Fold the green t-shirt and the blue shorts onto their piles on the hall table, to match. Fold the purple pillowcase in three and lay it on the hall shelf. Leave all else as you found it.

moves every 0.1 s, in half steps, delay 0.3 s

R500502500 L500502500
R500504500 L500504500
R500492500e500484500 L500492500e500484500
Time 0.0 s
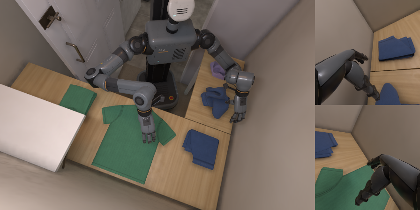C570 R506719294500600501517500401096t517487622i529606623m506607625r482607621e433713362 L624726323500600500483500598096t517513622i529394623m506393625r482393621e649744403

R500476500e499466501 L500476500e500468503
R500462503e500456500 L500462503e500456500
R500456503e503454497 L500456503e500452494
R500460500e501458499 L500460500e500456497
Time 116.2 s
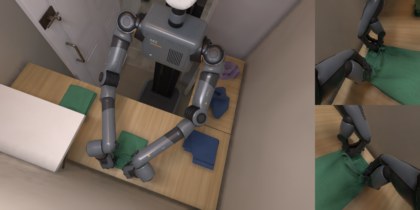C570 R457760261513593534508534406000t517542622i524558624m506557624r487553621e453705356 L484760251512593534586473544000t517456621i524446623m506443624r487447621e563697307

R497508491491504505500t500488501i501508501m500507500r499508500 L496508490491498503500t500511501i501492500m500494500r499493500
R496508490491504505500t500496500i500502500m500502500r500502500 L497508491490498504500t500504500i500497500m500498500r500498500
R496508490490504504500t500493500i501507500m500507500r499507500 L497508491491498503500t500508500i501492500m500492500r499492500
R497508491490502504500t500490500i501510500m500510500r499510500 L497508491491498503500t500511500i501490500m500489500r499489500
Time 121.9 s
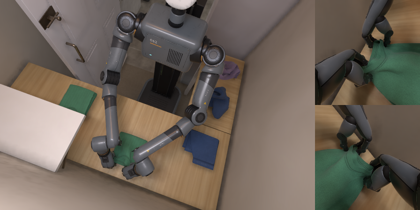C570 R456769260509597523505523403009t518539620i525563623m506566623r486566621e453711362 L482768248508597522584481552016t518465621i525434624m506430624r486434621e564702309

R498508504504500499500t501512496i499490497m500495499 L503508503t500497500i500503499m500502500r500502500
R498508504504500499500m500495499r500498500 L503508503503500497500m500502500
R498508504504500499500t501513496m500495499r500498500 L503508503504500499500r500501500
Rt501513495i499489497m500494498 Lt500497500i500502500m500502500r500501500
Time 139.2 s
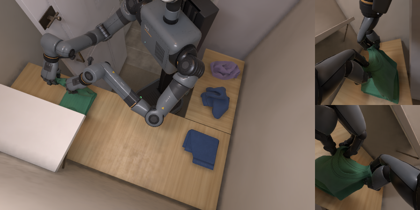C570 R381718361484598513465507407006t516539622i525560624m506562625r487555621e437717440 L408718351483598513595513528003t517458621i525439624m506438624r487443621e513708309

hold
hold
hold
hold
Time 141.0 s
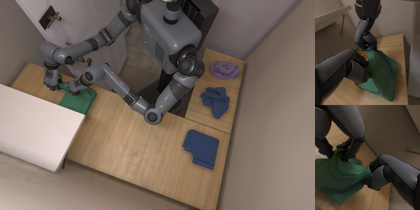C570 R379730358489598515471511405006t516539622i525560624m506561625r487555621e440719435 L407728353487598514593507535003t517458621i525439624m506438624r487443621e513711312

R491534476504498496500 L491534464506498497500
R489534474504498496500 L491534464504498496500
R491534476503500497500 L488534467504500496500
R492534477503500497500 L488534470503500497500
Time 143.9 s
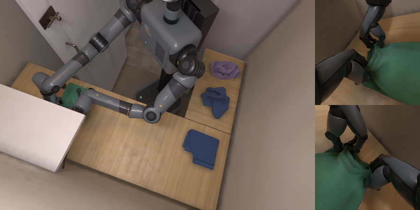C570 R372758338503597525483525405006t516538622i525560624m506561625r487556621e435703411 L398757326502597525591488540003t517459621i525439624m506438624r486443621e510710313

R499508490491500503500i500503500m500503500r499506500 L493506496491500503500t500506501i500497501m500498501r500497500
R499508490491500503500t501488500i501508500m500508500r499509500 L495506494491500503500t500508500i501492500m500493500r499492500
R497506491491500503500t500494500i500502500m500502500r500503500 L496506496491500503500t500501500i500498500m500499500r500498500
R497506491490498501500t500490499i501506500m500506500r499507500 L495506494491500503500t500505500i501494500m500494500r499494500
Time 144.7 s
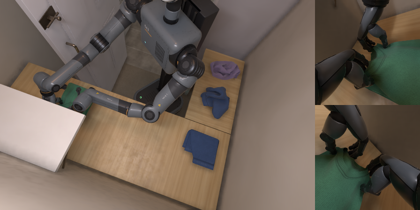C570 R370757333500599512482512402041t517515623i526573624m506573624r485573621e436705412 L396756323499599512591496542035t517479624i526427625m506427625r485427621e509708313

R497488497487502504500t500498501i500505500m500505500r500505500 L497490494486498505500t500502500i500498500m500499500r500499500
R499488496486502505500t500499501i501506500m500507500r499506500 L499488496487500504500t500507500i501493500m500493500r499493500
R499488496487502504500 L497486494489500505500t500507500i501493500m500493500r499493500
R501492499491502503500t500501500 L499492493491500503500
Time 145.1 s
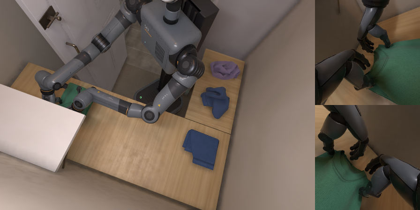C570 R370755331497600505482504402056t517507623i527580625m506580624r484580621e437708415 L395754322496600503590502543044t517484624i526423625m506423625r485422621e509708313

R501496499494502503500t500501500i500501500r500501500 L502498496494500503500
L501502499
R499506499 L500506500
hold
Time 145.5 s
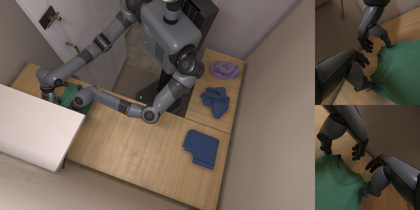C570 R370751330494600496480495402060t517508624i527584625m506585624r484584621e438711418 L395750320493600495590508543058t517490624i527416625m506416625r484415621e509708312

hold
hold
R506500503499502501500 L506500503499500499500
R508490506497502503500 L511490509497502500500
R514480512497504503500 L518480510496504501500
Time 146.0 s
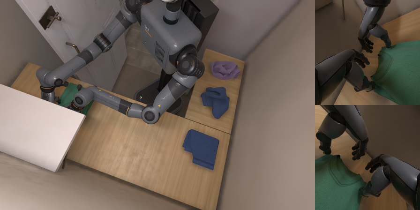C570 R369751330494600496480495402060t517508624i527584625m506585624r484585621e438711418 L395750320492600495590509543059t517491624i527415625m506415625r484415621e509708312

R521474513498506504500 L524474511496504501500
R526476514498508504500 L527476508497504500500
R528480515497508503500 L528482506497506500500
R531488512499508501500 L533490500499506499500
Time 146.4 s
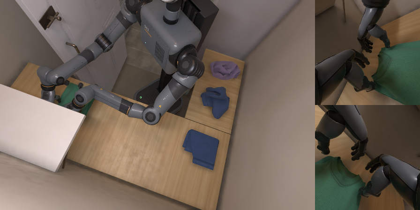C570 R372746332492599494477492403060t517508624i527584625m506585624r484585621e440715422 L398745322492599493591510541059t517491624i527415625m506415625r484415621e512708309

R535494511501508499500 L540496493501506499500
R544498511502508496500 L550498489501506499500e545498469
R552500514502510496500 L561496483501506499500
R558500514503512497500 L573498481503508497500
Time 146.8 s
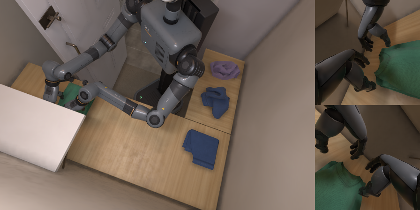C570 R377741334489599493472490404060t517508624i527584625m506585624r484585621e443720426 L403740323491599491592511537059t517491624i527415625m506415625r484415621e516708306

R563500515503512497500e525522523 L580498480503508494500
R569500515502512496500e517518530 L586500477503508494500
R572502515503512494500e523520525 L590502476503508494500
R575502512503512494500 L593502473503508494500
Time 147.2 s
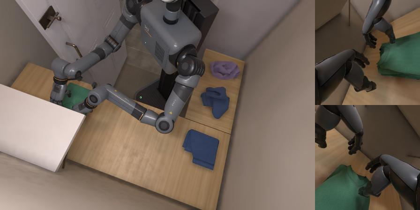C570 R388739337491599495464492407060t517508624i527584625m506585624r484585621e449725429 L417738319492599493594510532059t517491624i527415625m506415625r484415621e528708299

R575500506502512493500e524514513 L594504472504508496500
R572500506502512493500e509506519 L591504472504508496500
R566504509503510494500e514508515 L589504471503508494500
R560506512503510494500 L580504471503506494500
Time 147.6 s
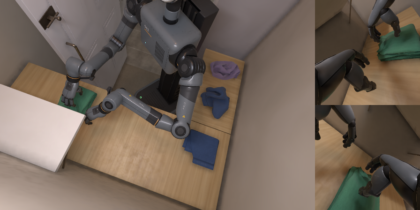C570 R404738341494600497455495411060t517508624i527584625m506585624r484585621e455730435 L436736314495600495596506527059t517491624i527415625m506415625r484415621e547706293

R556506510503510494500 L572504474503504494500
R549506506503508494500 L561506478503504494500
R541506503502506496500e505502506 L551506482502504496500
R528506504500504497500e490498512 L536504485
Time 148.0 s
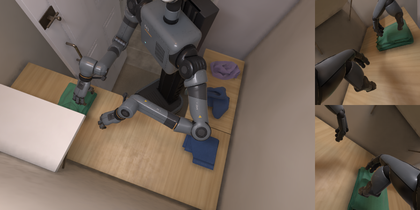C570 R421736343498600499447498415060t517508624i527584625m506585624r484585621e461733438 L458735307497600498598503521059t517491624i527415625m506415625r484415621e572694290

R515506505e487496510 L521504494501502499500
R507506502e493498504 L509508497
Re497498500 L504508499
L501508499
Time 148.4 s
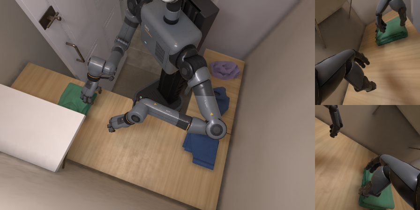C570 R429736344500600499443500418060t517508624i527584625m506585624r484585621e461733439 L467735304499600499598501519059t517491624i527415625m506415625r484415621e580687290

R500508500
hold
Le500524508
Le502554520
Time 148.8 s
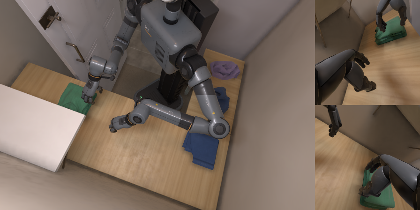C570 R429736344501600500443500418060t517508624i527584625m506585624r484585621e460733440 L469735303500600500598500518059t517491624i527415625m506415625r484415621e582685290

Le499568528
L500508500e496572534
Le492572538
Le489572541
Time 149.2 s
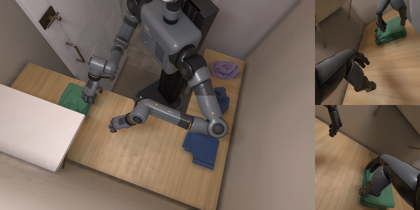C570 R429736344501600499443500418060t517508624i527584625m506585624r484585621e460733440 L469735303500600500598500518059t517491624i527415625m506415625r484415621e582691292

Le485570545
Le486552538
hold
hold
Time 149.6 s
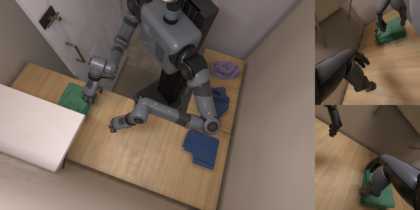C570 R429736344501600500443500418060t517508624i527584625m506585624r484585621e460733440 L469735303500600500598500518059t517491624i527415625m506415625r484415621e581707300

hold
hold
hold
R500510500e501494501 L500508500e501498504
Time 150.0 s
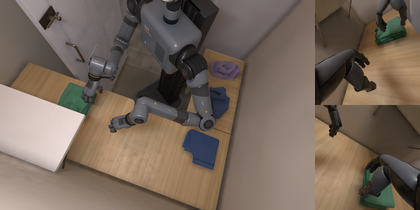C570 R429736344501600499443500418060t517508624i527584625m506585624r484585621e461733440 L469735303500600500598500518059t517491624i527415625m506415625r484415621e579713305

Re503488506 L500510500e503492506
Re505484509 Le504486507
Re507480510 Le505482509
Re508476512 Le507478510
Re508472512 Le507474510
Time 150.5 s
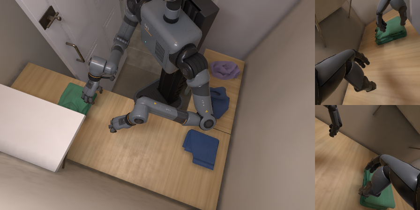C570 R429736344501600500443500418060t517508624i527584625m506585624r484585621e461731441 L469735303500600500598500518059t517491624i527415625m506415625r484415621e580712306

Re510468513 Le505472511
Re510466513 Le507470513
Re510464513 Le507468513
Re511464512 Le504468513
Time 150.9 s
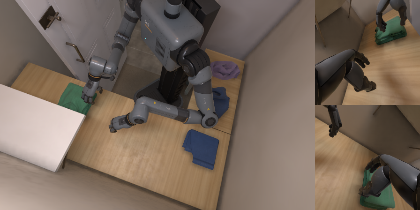C570 R429736344501600500443500418060t517508624i527584625m506585624r484585621e462726443 L469735303500600500598500518059t517491624i527415625m506415625r484415621e580708308

Re511462512 Le504468513
Re510462510 Le504468513
Re508462509 Le504468513
Re508462509 Le502468511
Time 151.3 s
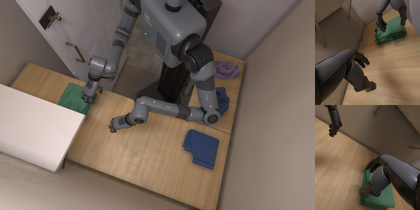C570 R429736344501600500443500418060t517508624i527584625m506585624r484585621e465718446 L469735303500600500598500518059t517491624i527415625m506415625r484415621e581701310

Re507462507 Le501468513
Re508462506 Le501468513
Re507464504 Le500470511
Re506470503 Le500476508
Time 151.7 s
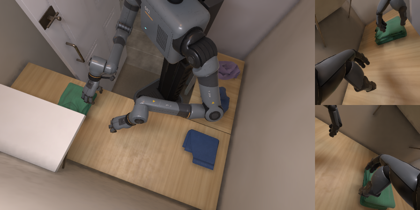C570 R429736344501600500443500418060t517508624i527584625m506585624r484585621e467710448 L469735303500600500598500518059t517491624i527415625m506415625r484415621e582694313

Re504476502 L501506501e500480508
R500506500e504480502 Le500484506
Re503484500 Le498486504
R500506500
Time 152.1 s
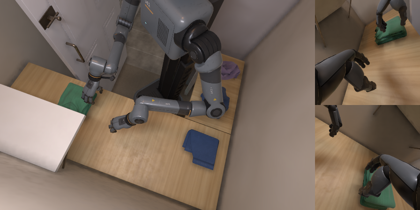C570 R429736344501600500443500418060t517508624i527584625m506585624r484585621e468701449 L469735303500600500598500518059t517491624i527415625m506415625r484415621e582686316

hold
hold
hold
B500500501
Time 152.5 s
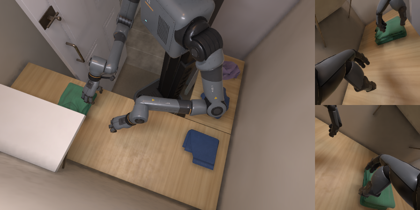C570 R429736344501600500443500418060t517508624i527584625m506585624r484585621e469699449 L469735303500600500598500518059t517491624i527415625m506415625r484415621e582685316

B500500505
B500500514
B500500524
B500500534
L503508497 B500500542
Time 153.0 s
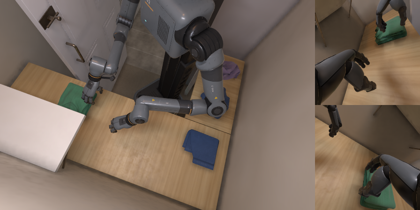C570 R430736343501600499444500417060t517508624i527584625m506585624r484585621e469699449 L470735303500600500598500519059t517491624i527415625m506415625r484415621e582685316

B500500549
R501508499 B500500556
B500500562
B500500567
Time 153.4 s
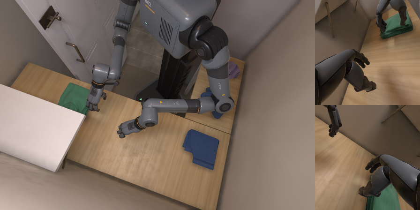C570 R438736332501600500453500412060t517508624i527584625m506585624r484585621e465699442 L482735296500600500596500530059t517491624i527415625m506415625r484415621e591685321

B500500572
R503506500 L503506500 B500500576
B500500579
B500500581
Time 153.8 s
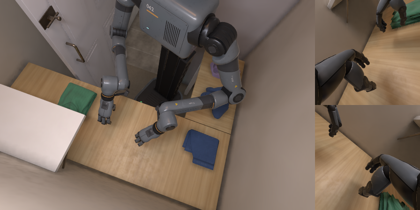C570 R455736314501600500471500404060t517508624i527584625m506585624r484585621e461699428 L505735287500600500588500548059t517491624i527415625m506415625r484415621e607685333

B500500580
B500500581
B500500579
B500500576
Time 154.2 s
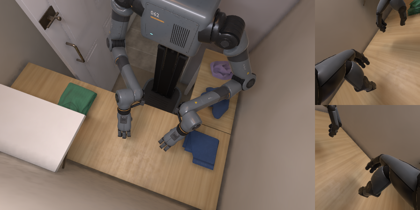C570 R481736297501600500495500400060t517508624i527584625m506585624r484585621e459699410 L536735284500600500574500567059t517491624i527415625m506415625r484415621e623684352

B500500571
B500500567
B500500561
L497508500 B500500555
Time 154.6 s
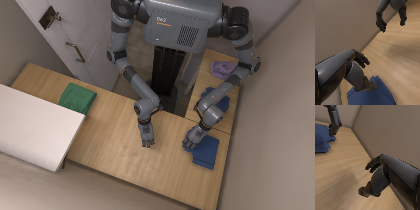C570 R513736286501600500522500402060t517508624i527584625m506585624r484585621e462699387 L570735288500600500554500584059t517491624i527415625m506415625r484415621e637684380

R497508500 B500500547
B500500539
B500500530
B500500521
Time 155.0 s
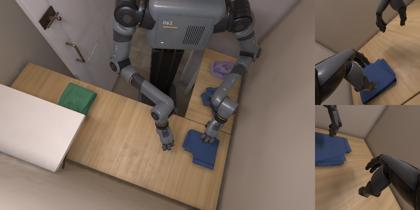C570 R535736284501600500538500407060t517508624i527584625m506585624r484585621e467699375 L590735295500600500538500592059t517491624i527415625m506415625r484415621e641684397

B500500512
R497508500 L496508498 B498500505
B488500500
B472500499
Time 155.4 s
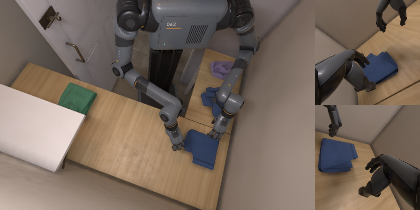C570 R544736284501600500544500410060t517508624i527584625m506585624r484585621e470699370 L598735299500600500532500595059t517491624i527415625m506415625r484415621e641684404

B459500500
B454500501
B457500501
B467500500
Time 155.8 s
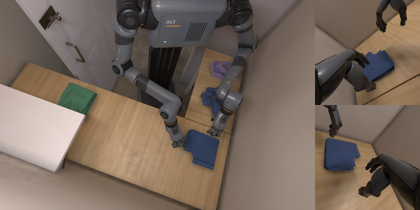C570 R543737291501600501544501410060t517508624i527584625m506585624r484585621e469699376 L597736306500600501532499595059t517491624i527415625m506415625r484415621e641685410

B484500500
hold
L502514487
hold
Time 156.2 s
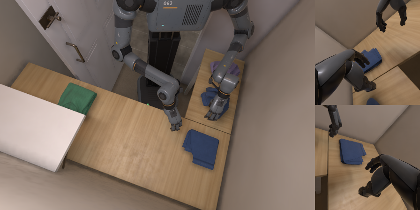C570 R541735311501600500545499411060t517508624i527584625m506585624r484585621e467699393 L595734326500600499532501595059t517491624i527415625m506415625r484415621e639685428

hold
hold
hold
hold
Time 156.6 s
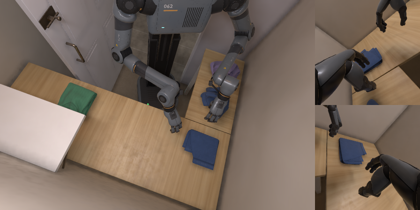C570 R541736309501600501545500411060t517508624i527584625m506585624r484585621e467699394 L595735323500600500532500595059t517491624i527415625m506415625r484415621e639685429

hold
hold
R500500503 L501502504500502500500
L503504509500506500500i500501500m500501500r500501500
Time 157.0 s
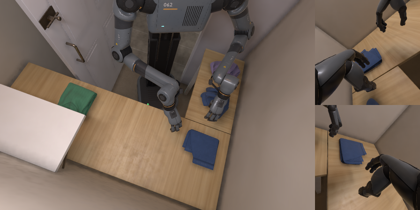C570 R541736309501600501545500411060t517508624i527584625m506585624r484585621e467699394 L595735324500600500532500595059t517491624i527415625m506415625r484415621e639685429

L507514510500510500500
L508520512500514500500t500498500
L509524516500520500500t500499500i500501500m500501500r500501500
L509526519500524500500t500498500i500502500m500502500r500502500
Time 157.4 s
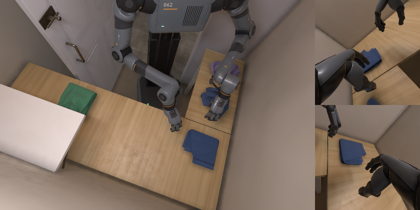C570 R541735309501600500545500411060t517508624i527584625m506585624r484585621e467699394 L596735325500600500536500593059t517491624i527416625m506416625r484416621e640683430

L511526523500526500500t500496500i500503500
L513528526500528500500t500499500m500502500r500502500
L513530529500532500500t500497500i500502500r500502500
L515532527501534501500t501491499i500505500m500504499r500503500
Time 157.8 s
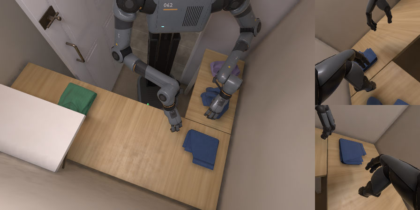C570 R541735309501600501545500411060t517508624i527584625m506585624r484585621e467699394 L598739329500600500551500586055t517489624i527418625m506417625r484417621e646677430

L516532529501534501500t500499500i500501500m500501500
L516532529500534500500t500494500i500505500m500503500r500503500
L516530529500532500500t500502500i500501500
L516530529500532500500t499500500i500501500r500502500
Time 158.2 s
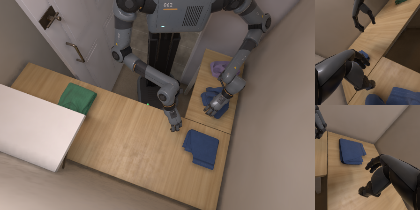C570 R541735309501600500545500411060t517508624i527584625m506585624r484585621e467699394 L601743335500600500569500572046t517483623i526422625m506420624r484420621e652670429

L513530529501532501500t500501500m500502500
L512530527501530501500t500499500i500501500m500502500r500502500
L511528523500528500500t500496500i500502500m500501500
L511526520500524500500t500498500m500501500r500502500
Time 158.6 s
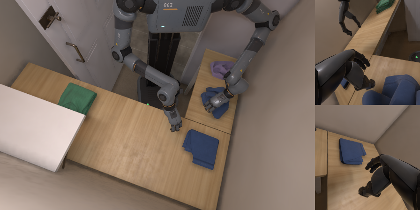C570 R541735309501600500545500411060t517508624i527584625m506585624r484585621e467699394 L604748341500600499585500553044t517483624i526423625m506422625r485422621e656662426

L509524519501520499500t500497500i500502500m500502500
L507522516501518499500t500501500i500501500m500501500
L504516510500512500500t500501500i500499500
L503512506500508500500i500499500
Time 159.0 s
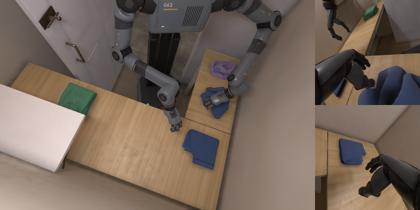C570 R541735309501600501545500411060t517508624i527584625m506585624r484585621e467699394 L607753346500600499594501535040t517481624i526425625m506424625r485424621e657661424

hold
hold
hold
L499516501500502500500
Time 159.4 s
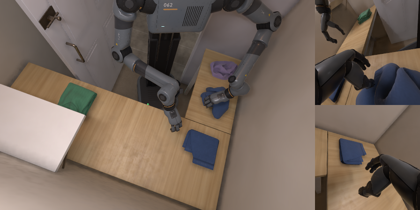C570 R541735309501600501545500411060t517508624i527584625m506585624r484585621e467699394 L608755348500600499596500526040t517482624i526425625m506425625r485425621e657661423

L498524504500506500500
L497532506501510499500
L496538507500512497500
L494542508500514497500
L496544507500514497500
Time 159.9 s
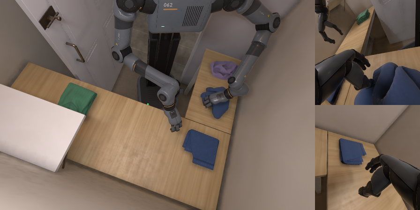C570 R541735309501600500545500411060t517508624i527584625m506585624r484585621e467699394 L607757349500600500597500523040t517482624i526425625m506425625r485425621e656663422

L497540506501510499500
L497532506501506499500
L497526503
L500522500
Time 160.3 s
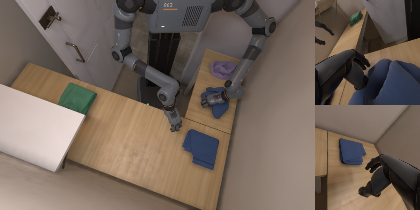C570 R541735309501600500545500411060t517508624i527584625m506585624r484585621e467699394 L606765350502600500599498513040t517482624i526425625m506425625r485425621e654667420

L500518500
L499518501
L499516501
L501516501
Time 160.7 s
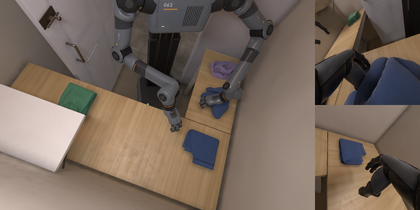C570 R541735309501600500545500411060t517508624i527584625m506585624r484585621e467699394 L606769351502600500599498512040t517482624i526425625m506425625r485425621e652670418

L501516501
Lt500497500i500503500m500502500r500502500
Lt501492499r501506500
L504516502t501484497i499508499m500504499
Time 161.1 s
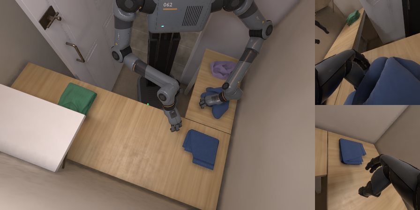C570 R541735309501600500545500411060t517508624i527584625m506585624r484585621e467699394 L606769351503600500599497512041t517483624i526425625m506425625r485425621e651670418

Lt502477495i499512497m500506498
L504516502t502481496i499511498m500506499r500503500
L504514502t501487497i499508498m500506499r500504500
Lt501492498i500505499m500505499r500505500
L504512502t501494499i500505500m500505500r500505500
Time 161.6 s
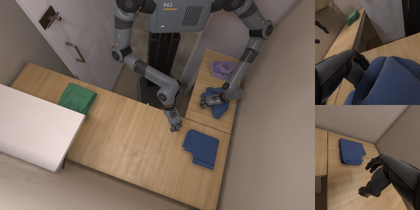C570 R541735309501600500545500411060t517508624i527584625m506585624r484585621e467699394 L607769351503600500599497512018t517467621i525434623m506430623r485431621e651670418

Li500504500m500504500
L504510502t500496499i500504499m500504500r500504500
L506510503t500495499i500505499m500505500r500504500
L506510503500500500500t501494499i500506499
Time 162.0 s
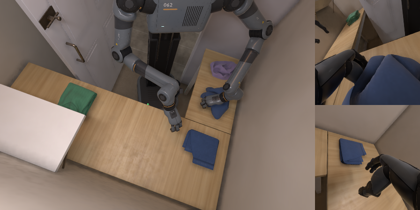C570 R541735309501600501545500411060t517508624i527584625m506585624r484585621e467699394 L607770351503600500599497512003t518458619i525440622m506435622r486436621e651670418

L506508503t501494498m500504499r500503500
L506510503t501493498i499508498m500504499r500503500
L504512502t501492497m500505499r500503500
L504512502
